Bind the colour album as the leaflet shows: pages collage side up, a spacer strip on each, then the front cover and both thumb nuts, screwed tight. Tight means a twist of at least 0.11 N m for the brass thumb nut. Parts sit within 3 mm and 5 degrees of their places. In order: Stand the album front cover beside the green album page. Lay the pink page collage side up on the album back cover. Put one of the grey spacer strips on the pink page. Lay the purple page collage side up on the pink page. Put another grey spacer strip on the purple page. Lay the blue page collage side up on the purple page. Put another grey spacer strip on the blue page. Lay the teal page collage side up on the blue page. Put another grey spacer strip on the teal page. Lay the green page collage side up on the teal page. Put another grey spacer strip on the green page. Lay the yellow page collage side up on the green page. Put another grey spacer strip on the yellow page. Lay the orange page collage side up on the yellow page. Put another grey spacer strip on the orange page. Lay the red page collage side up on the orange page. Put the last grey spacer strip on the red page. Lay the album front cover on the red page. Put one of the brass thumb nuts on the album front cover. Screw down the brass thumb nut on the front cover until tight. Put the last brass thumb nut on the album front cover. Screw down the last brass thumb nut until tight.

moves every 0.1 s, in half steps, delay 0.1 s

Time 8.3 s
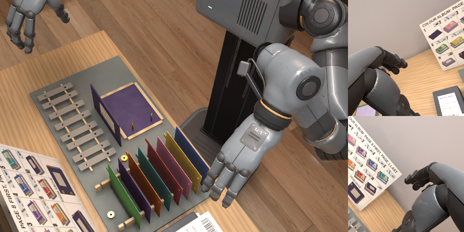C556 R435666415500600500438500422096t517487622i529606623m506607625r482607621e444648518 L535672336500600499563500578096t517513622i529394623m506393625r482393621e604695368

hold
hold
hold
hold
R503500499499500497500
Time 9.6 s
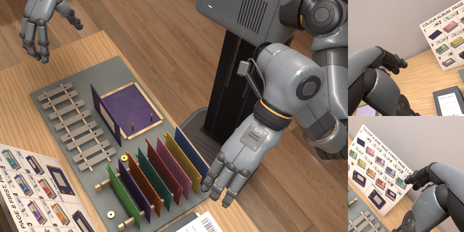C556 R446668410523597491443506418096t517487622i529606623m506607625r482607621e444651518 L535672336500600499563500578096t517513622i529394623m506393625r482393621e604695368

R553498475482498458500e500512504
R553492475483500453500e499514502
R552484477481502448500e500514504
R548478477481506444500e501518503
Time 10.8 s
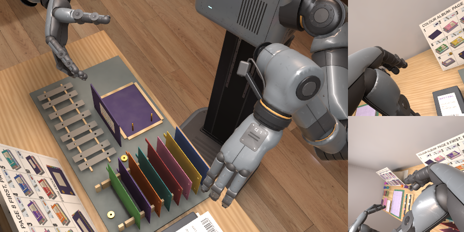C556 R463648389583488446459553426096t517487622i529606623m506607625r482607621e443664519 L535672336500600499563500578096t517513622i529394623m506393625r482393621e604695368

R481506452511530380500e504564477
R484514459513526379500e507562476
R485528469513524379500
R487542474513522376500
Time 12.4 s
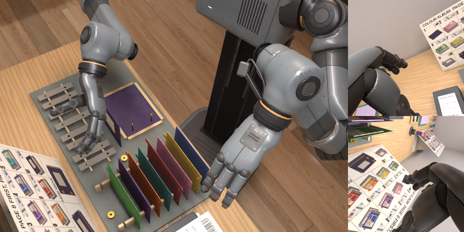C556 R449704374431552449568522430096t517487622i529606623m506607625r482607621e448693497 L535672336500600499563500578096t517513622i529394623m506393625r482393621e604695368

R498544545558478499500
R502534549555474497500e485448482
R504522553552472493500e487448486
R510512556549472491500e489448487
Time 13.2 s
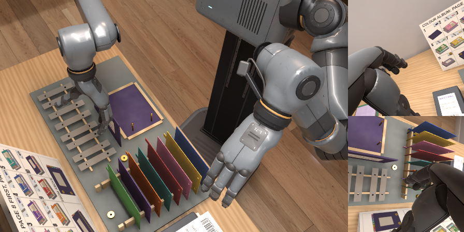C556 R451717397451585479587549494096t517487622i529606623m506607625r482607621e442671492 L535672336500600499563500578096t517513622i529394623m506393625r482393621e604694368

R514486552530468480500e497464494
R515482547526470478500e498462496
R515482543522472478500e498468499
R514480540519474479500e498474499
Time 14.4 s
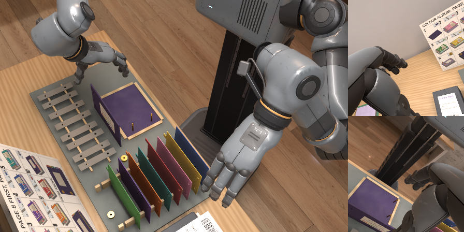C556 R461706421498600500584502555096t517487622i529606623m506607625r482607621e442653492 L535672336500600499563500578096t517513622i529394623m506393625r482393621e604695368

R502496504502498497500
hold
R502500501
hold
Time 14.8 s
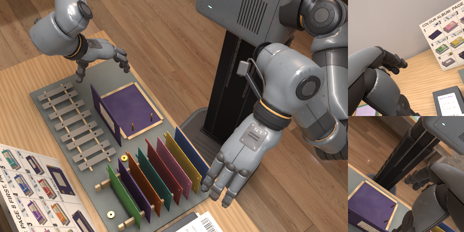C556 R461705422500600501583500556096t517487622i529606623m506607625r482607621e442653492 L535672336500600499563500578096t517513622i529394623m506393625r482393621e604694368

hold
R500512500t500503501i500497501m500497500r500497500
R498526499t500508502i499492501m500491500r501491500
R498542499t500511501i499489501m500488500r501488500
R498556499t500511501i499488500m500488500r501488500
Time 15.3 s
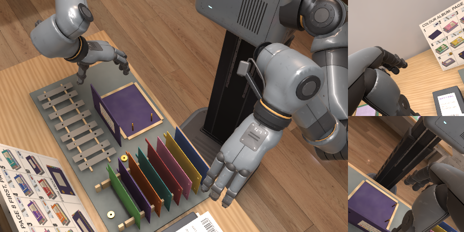C556 R461708422500600501583500556091t517493624i528599625m506601625r483600621e441655491 L535672336500600499563500578096t517513622i529394623m506393625r482393621e604694368

R498564499t500511500i499489500m500488500r501488500
R498564499t500511500i499489500m500488500r501488500e501522494
R498562499t500511500i499488500m500488500r501488500e501520494
R499562497t500511500i499489500m500488500r501488500e501524494
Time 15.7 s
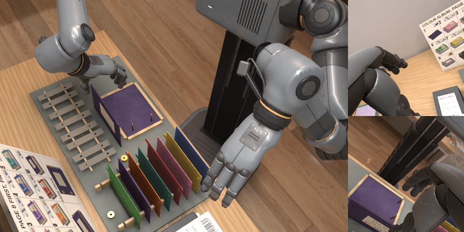C556 R460722422500600501583499556061t517507624i527584625m506585625r484584621e442661490 L535672336500600499563500578096t517513622i529394623m506393625r482393621e604694368

R502558497t500510500i499488500m500488500r501488500e502524492
R501548498t500509500i499488500m500488500r501488500
R502538501t500509500i499494500m500493500r500495500
R502532501t500510500i499494500m500495500r500495500
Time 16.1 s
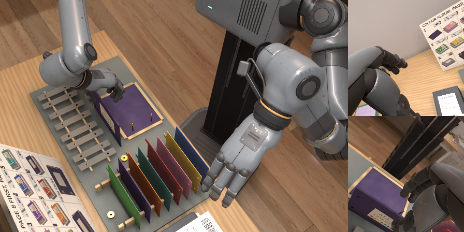C556 R461734421500600501583499556034t517519624i526569625m506570625r485569621e442665488 L535672336500600499563500578096t517513622i529394623m506393625r482393621e604694368

R500528500t500503499i500496499
R500528500t501513496i499489497m500494498r500497500
R500530500t500503500i500499500m500498500
R500528500t500508498i500497499m500498499
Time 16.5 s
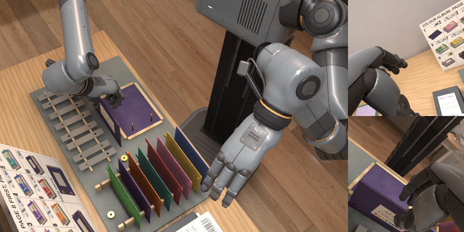C556 R461740421500600501583499556020t517528623i525563624m506565624r486566621e442668488 L535672336500600499563500578096t517513622i529394623m506393625r482393621e604694368

R500524500t499496502i500504502m500501501
R500516500t499497501i500503501
R500508500
hold
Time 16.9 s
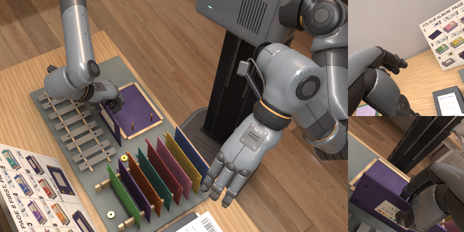C556 R461745421500600501583500556019t517529623i525564625m506565625r486565621e443671487 L535672336500600499563500578096t517513622i529394623m506393625r482393621e604694368

hold
hold
Rt500505500i499495500m500495500r500494500
hold
Rt500505500i499494500m500495500r501494500
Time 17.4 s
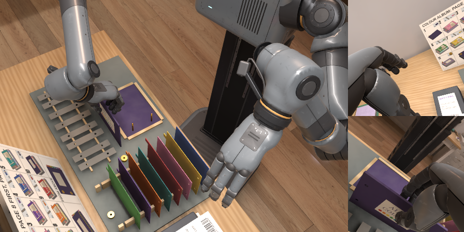C556 R461745421500600501583500556015t517531623i525562625m506562625r486562621e443671487 L535672336500600499563500578096t517513622i529394623m506393625r482393621e604694368

Rt500504500i499494500m500495500r501494500
Rt500504500i499494500m500495500r501494500
Rt500504500i499494500m500494500r501494500
Rt500504500i500495500m500494500
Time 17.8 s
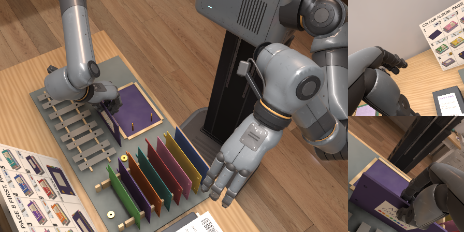C556 R461745421500600501583500556002t517536624i524555625m506555625r487554622e443671487 L535672336500600499563500578096t517513622i529394623m506393625r482393621e604694368

Rt501506498i500495498m500498499r500496499
Rt502519493i499489495m500497497r500496498
Rt504531485i499484491m500493495r500495498
Rt505532483i498481490m500492495
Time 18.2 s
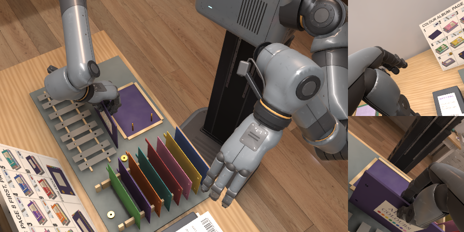C556 R460745421500600501583500556000t517538623i524553625m506553624r487552621e443671487 L535672336500600499563500578096t517513622i529394623m506393625r482393621e604694368

Rt505532484i498479490m500491496r500496498
Rr500495498
hold
hold
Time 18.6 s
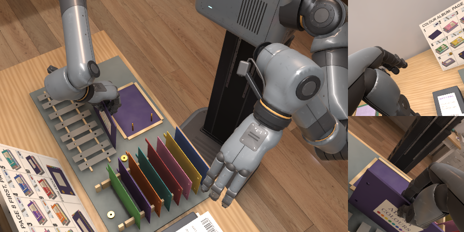C556 R461745421500600501583500556000t517539623i524554625m506553624r487551621e443671487 L535672336500600499563500578096t517513622i529394623m506393625r482393621e604694368

R500496500
R502490501
R502480501
R501472498
R501464498
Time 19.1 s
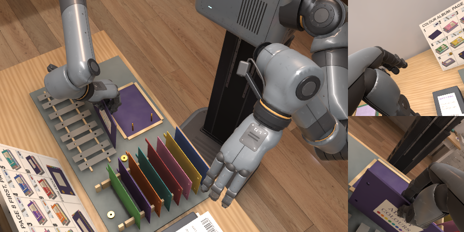C556 R461742421500600501583500556000t517539623i524554625m506553624r487551621e443669487 L535672336500600499563500578096t517513622i529394623m506393625r482393621e604694368

R500462500e497478505
R499460502e496476507
R499462502500504500500e497480505
R498470499501510498500
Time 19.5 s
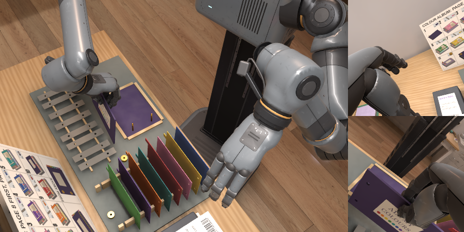C556 R461734421500600501583500556000t517539623i524554625m506553624r487551621e442665489 L535672336500600499563500578096t517513622i529394623m506393625r482393621e604695368

R498476496500516500500
R497486498500524500500
R493492496500530500500
R493498496500532500500
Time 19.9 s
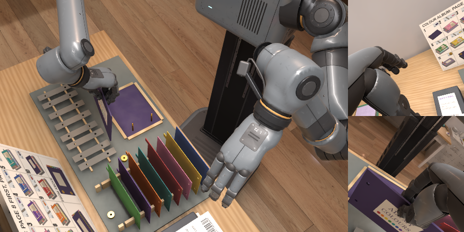C556 R460730421500600501590500543000t517539623i524554625m506553624r487551621e441663492 L535672336500600499563500578096t517513622i529394623m506393625r482393621e604694368

R494498494498534499500
R492498493498534499500
R491498495500534500500
R491498495500536500500
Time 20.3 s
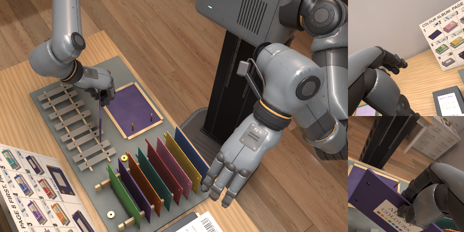C556 R459729419500600500597500522000t517539623i524554625m506553624r487551621e441663495 L535672336500600499563500578096t517513622i529394623m506393625r482393621e604694368

R491498495500536500500e499490522
R493498496500534500500e499486522
R494498494500534500500
R494498494498534499500
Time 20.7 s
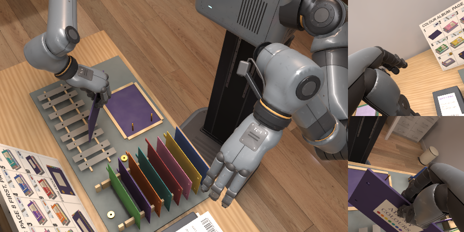C556 R457729418500600501600500496000t517539623i524554625m506553624r487551621e441661500 L535672336500600499563500578096t517513622i529394623m506393625r482393621e604694368

R494498494498534499500
R493498496500534500500
R491498495500536500500
R491498495500536500500
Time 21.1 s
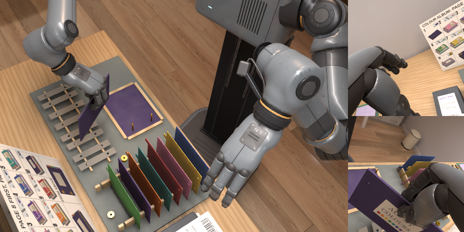C556 R455729417501600500594500467000t517539623i524554625m506553624r487551621e441659506 L535672336500600499563500578096t517513622i529394623m506393625r482393621e604695368

R491500495500534500500
R493500496500534500500
R491500495500534500500e505482524
R494498494498534499500
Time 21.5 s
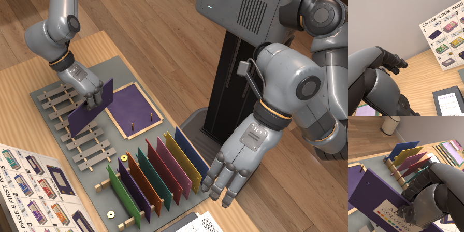C556 R454729416501600501582500443000t517539623i524554625m506553624r487551621e442657511 L535672336500600499563500578096t517513622i529394623m506393625r482393621e604695368

R494496494497534501500
R494498494499534502500t504531485i498478489m500492496
R494500494500536500500
R493500492500536500500
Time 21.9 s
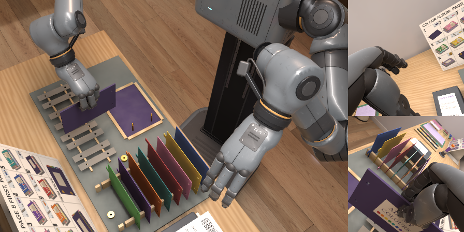C556 R452729415500600500568500426000t517539623i524554625m506553624r487551621e442655514 L535672336500600499563500578096t517513622i529394623m506393625r482393621e604695367

R493500492500534500500
R493498489500534500500
R493500489500534500500
R492498486499534502500
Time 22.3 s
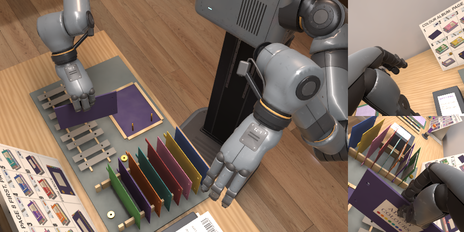C556 R451729412501600500543500410000t517539623i524554625m506553624r487551621e443653517 L535672336500600499563500578096t517513622i529394623m506393625r482393621e604695368

R492500486499536502500
R494500487500536500500
R494500490500536500500
R495500488500534500500
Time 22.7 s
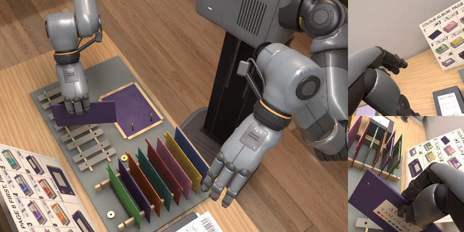C556 R449729409500600500518500402000t517539623i524554625m506553624r487551621e443653518 L535672336500600499563500578096t517513622i529394623m506393625r482393621e604695368

R494500487500534500500
R492500486498536499500
R491500488497536501500e498508492
R494498487499534502500
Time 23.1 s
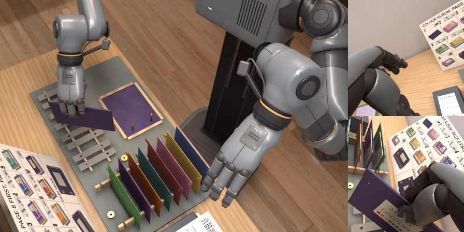C556 R447729407501600500495500400000t517539623i524554625m506553624r487551621e443656517 L535672336500600499563500578096t517513622i529394623m506393625r482393621e604695368

R494498487500534500500
R494500487500536500500
R492498486500536500500
R494498487500534500500
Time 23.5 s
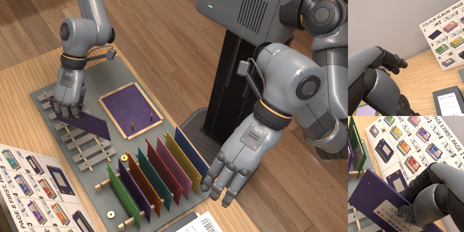C556 R446728404500600500469500405000t517539623i524554625m506553624r487551621e442658514 L535672336500600499563500578096t517513622i529394623m506393625r482393621e605694368

R493500489500534500500
R494500487499534502500
R494500487499536502500
R494500487500536500500
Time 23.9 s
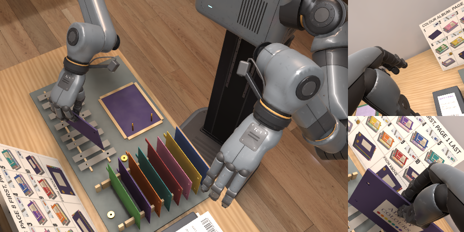C556 R444728401500600499445499416000t517539623i524554625m506553624r487551621e441662510 L535672336500600499563500578096t517513622i529394623m506393625r482393621e605694368

R494500485500534500500
R498498483502532501500e498508462
R502498480502530501500
R511500469500522500500
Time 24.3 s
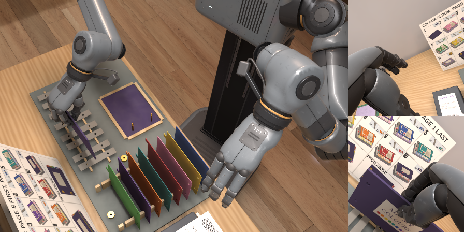C556 R443728397500600500424500435000t517539623i524554625m506553624r487551621e441666500 L535672336500600499563500578096t517513622i529394623m506393625r482393621e604694368

R521502459500516500500
R531502449
R538502441
R541504436500502500500e515514428
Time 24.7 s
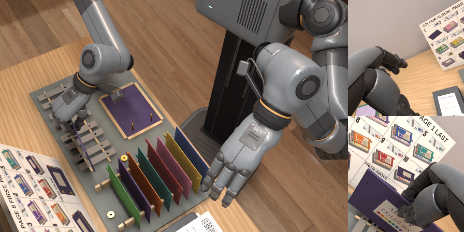C556 R448729387500600500418500443000t517539623i524554625m506553624r487551621e443670487 L535672336500600499563500578096t517513622i529394623m506393625r482393621e604694368

R544504435e520510428
R545502436e524512429
R548500435e528510431
R547502437e531510433
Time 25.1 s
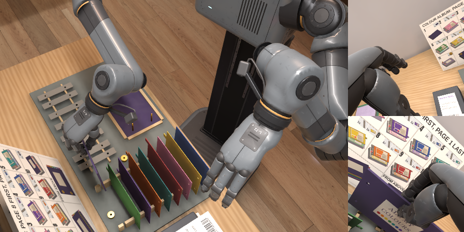C556 R458730373500600500417500444000t517539623i524554625m506553624r487551621e448673472 L535672336500600499563500578096t517513622i529394623m506393625r482393621e604695368

R544504438e536508436
R544504438e540506438
R543502437e543504440
R538502441e542504446
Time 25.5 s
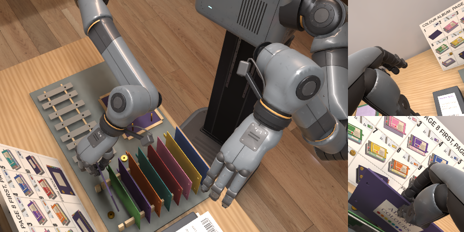C556 R467731359500600500417500444000t517539623i524554625m506553624r487551621e457674458 L535672336500600499563500578096t517513622i529394623m506393625r482393621e604694368

R532502452e537502454
R521500466
R512498479
R505498491t505530485i498477488m500493496r500495498
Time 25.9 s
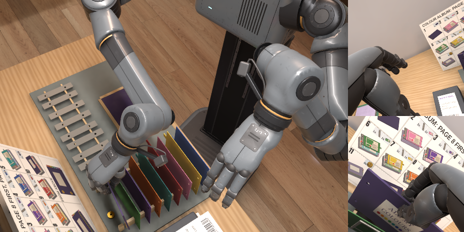C556 R473731350500600500417500444000t517539623i524554625m506553624r487551621e463674450 L535672336500600500563500578096t517513622i529394623m506393625r482393621e604695368

hold
hold
hold
R500502500499498502500
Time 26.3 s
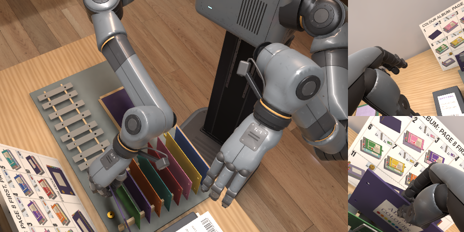C556 R474731349500600500417500444000t517539623i524553625m506553624r487551621e463674450 L535672336500600499563500578096t517513622i529394623m506393625r482393621e604695368

R502506501498496503500
R502508501498494503500
R502510501497494505500
R502512501497494505500
